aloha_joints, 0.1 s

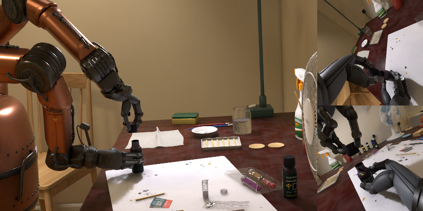R joints 17 81 7 113 -16 -88 50, 523 -68 48, 69 68 -26, 70 -71 0, 27, tips 13 19 104, 20 58 105, 6 59 105, -8 36 46. L joints -51 74 -28 73 -31 58 117, 519 -72 140, 0 0 -100, -50 -87 0, 20, tips 13 -22 104, 19 -55 104, 5 -55 104, -9 -36 47. Torso joints 124. Camera 722 -1500 503, -8 97 -21, 99 7 -8
[-0.893, 1.297, -0.481, 1.281, -0.534, 1.010, 2.040, 0.25, 0.013, -0.022, 0.104, 0.019, -0.055, 0.104, 0.005, -0.055, 0.104, -0.009, -0.036, 0.047, 0.303, 1.413, 0.122, 1.967, -0.284, -1.531, 0.866, 0.33, 0.013, 0.019, 0.104, 0.020, 0.058, 0.105, 0.006, 0.059, 0.105, -0.008, 0.036, 0.046, 0.124]

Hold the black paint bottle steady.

[-0.893, 1.297, -0.481, 1.280, -0.534, 1.010, 2.040, 0.07, 0.014, -0.036, 0.100, 0.019, -0.050, 0.103, 0.005, -0.049, 0.101, -0.009, -0.037, 0.047, 0.303, 1.413, 0.122, 1.967, -0.284, -1.531, 0.866, 0.15, 0.016, 0.048, 0.093, 0.018, 0.043, 0.100, 0.005, 0.046, 0.100, -0.008, 0.036, 0.046, 0.124]
